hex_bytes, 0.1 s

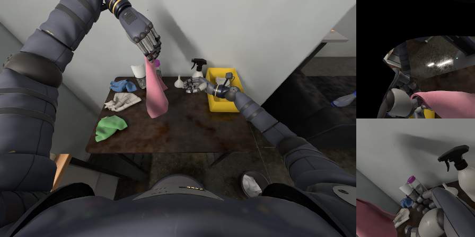R 48 433 470, -97 18 -18, -19 -1 98, 40, tips 15 19 124, 21 74 126, 4 75 125, -12 75 122, -27 77 110. L -100 243 420, 37 93 6, -52 16 84, 0, tips 17 -42 123, 21 -57 125, 4 -55 124, -13 -52 122, -28 -54 109. Base. Head 0 57. Camera 1303, 0 84 54, 100 0 0

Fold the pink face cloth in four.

86084B8878357AA80C9CB8008008008008008008008008008007D98007FF7C9800800800800800800800FFF800800800800800800800800800800800800800800800800800800800800
